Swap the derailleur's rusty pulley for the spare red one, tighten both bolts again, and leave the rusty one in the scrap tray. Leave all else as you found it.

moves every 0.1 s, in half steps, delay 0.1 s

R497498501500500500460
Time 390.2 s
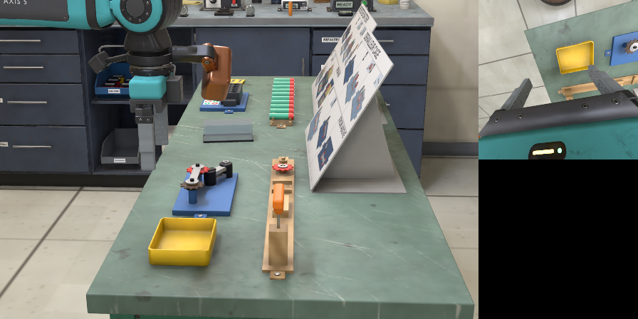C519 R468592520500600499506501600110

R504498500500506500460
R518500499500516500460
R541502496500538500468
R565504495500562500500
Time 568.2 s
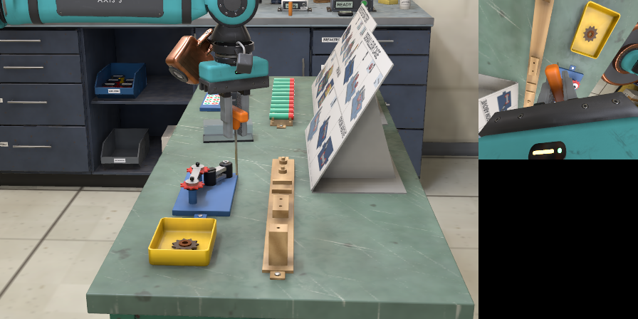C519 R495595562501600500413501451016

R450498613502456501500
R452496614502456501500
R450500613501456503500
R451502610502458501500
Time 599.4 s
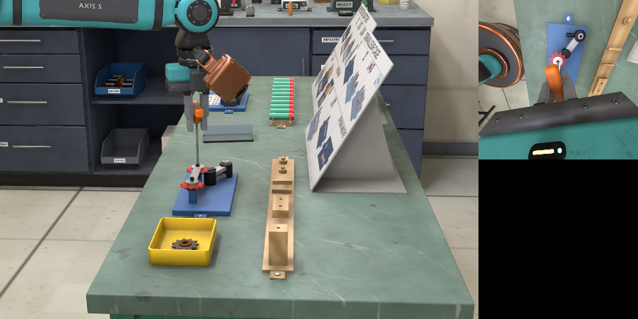C519 R478604598500600500595500532016

R499480487500408500500
R494484482500392500500
R494488478500384500500
R492492477500380500500
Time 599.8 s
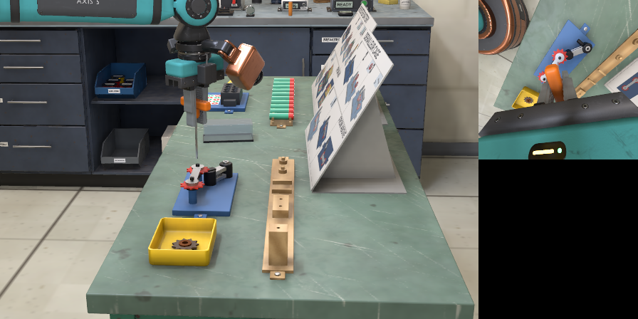C519 R478602596500600499556501583016

R495494476500380500500
R494494478500378500500
R495494476502378501500
R495494476502380501500
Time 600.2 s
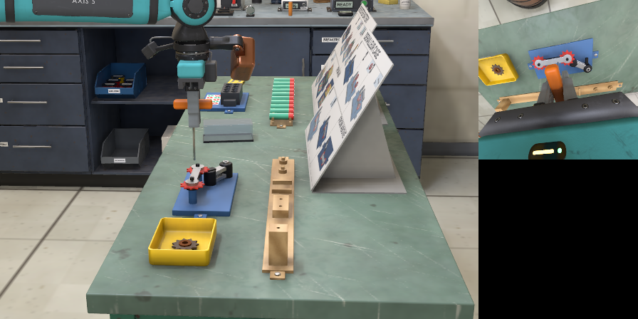C519 R478601592500600499483501599016

R496496474502380501500
R497496477500380500500
R497496477500378500500
R495496476500378500500
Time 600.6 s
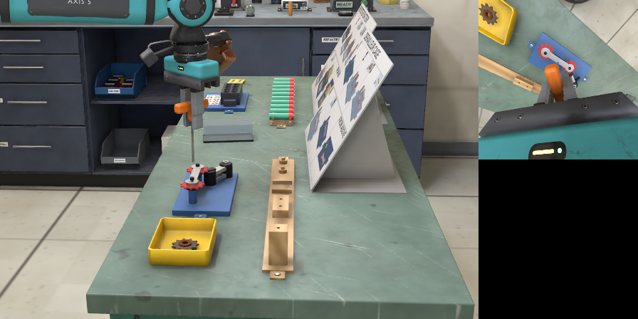C519 R477601588501600500420501560016

R494496474500378500500
R494494474500380500500
R496494474500380500500
R497496477499378502500
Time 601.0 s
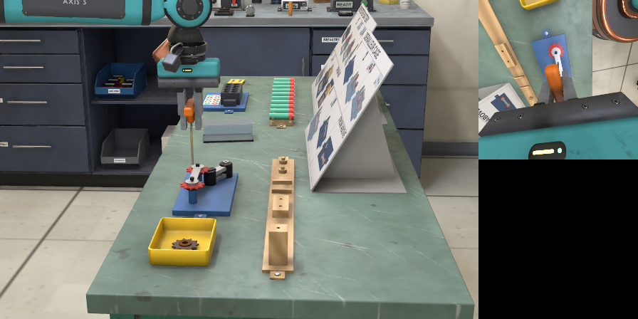C519 R476600584501600501401501488016

R497498477497378501500
R496498479498382499500
R496502483500400500500
R497504488500424500500
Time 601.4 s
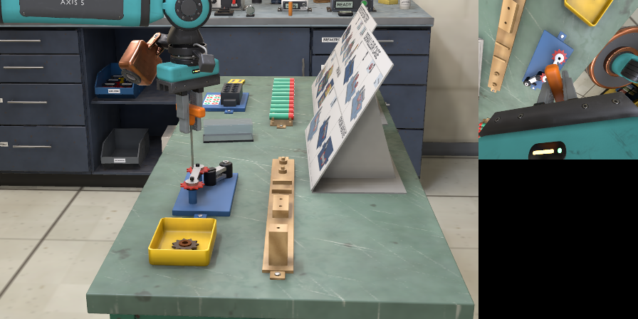C519 R476600580501600501435501424016

R499504493500456500500
R498502495
R497500497498496499500
R497498497
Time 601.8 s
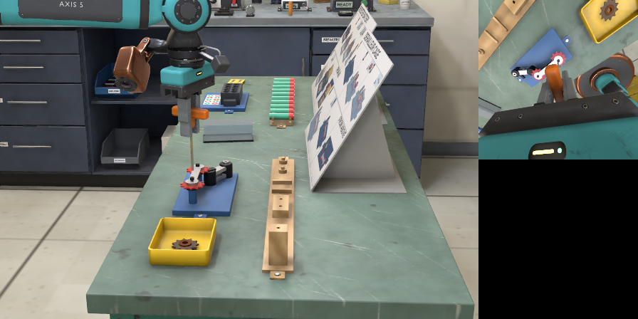C519 R476602579500600501451501413016

hold
hold
R496498498
hold
hold
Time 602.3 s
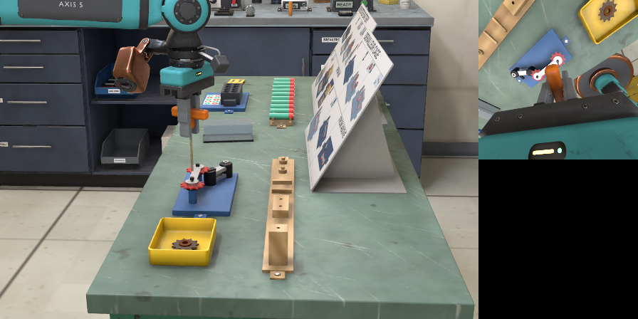C519 R476602578500600500451500413016

R498498499500498500500
hold
hold
hold
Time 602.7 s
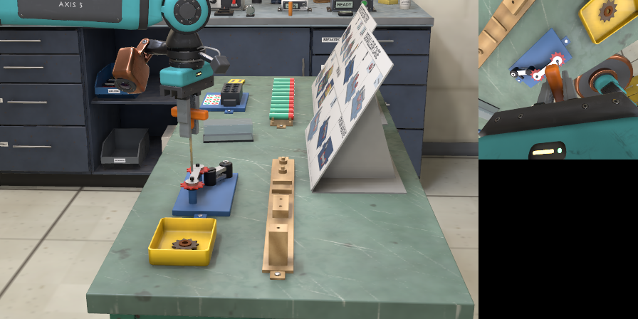C519 R476602578500600500451500413016

R498504499
R498510499
R498514499
R497512501
R497512501
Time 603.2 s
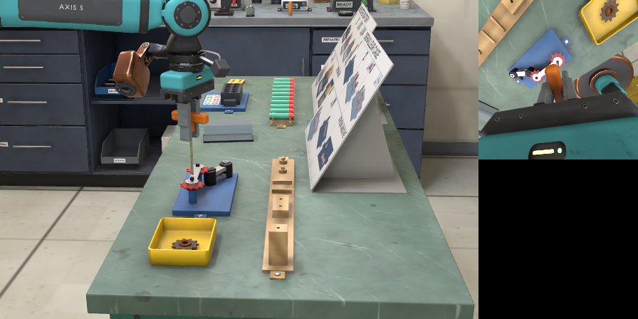C519 R476604578500600500451500413016

R497512501
hold
hold
hold
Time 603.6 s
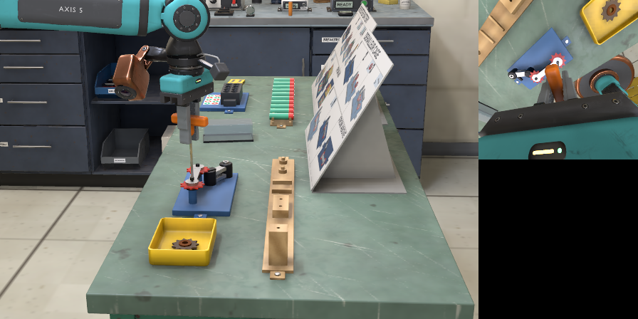C519 R475605579501600500451500413016

R500506500502544501500
R500504500502588501500
R500504500500620500500
R500504500500624500500
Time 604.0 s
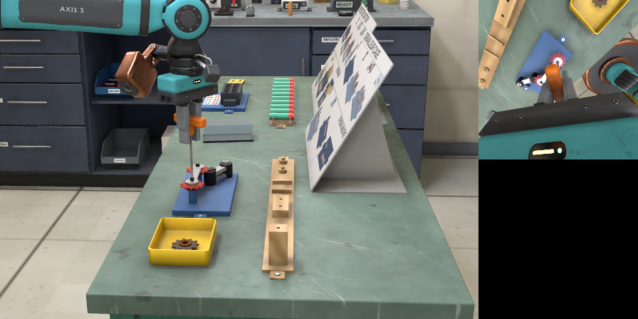C519 R476605579500600500420500441016

R500504500501624498500
R500504500501624498500
R498504499499624497500
R499504497499624497500
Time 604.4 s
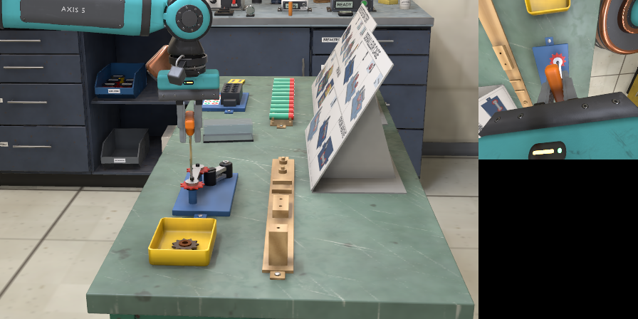C519 R476605579500600500401500514016

R499504497501624498500
R499504497501626498500
R499504497498626499500
R499504497498626499500
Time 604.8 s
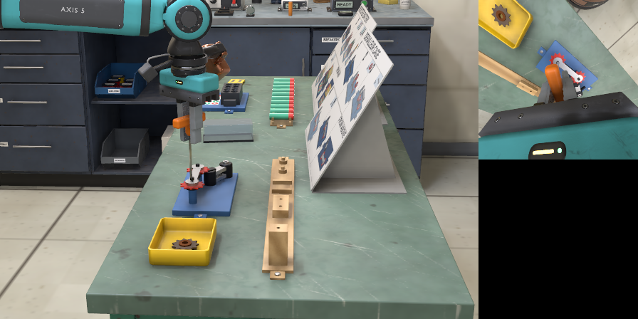C519 R477605579500600500440500580016

R501506498498624499500
R501506498500624500500
R501506498498624499500
R499506497498624499500
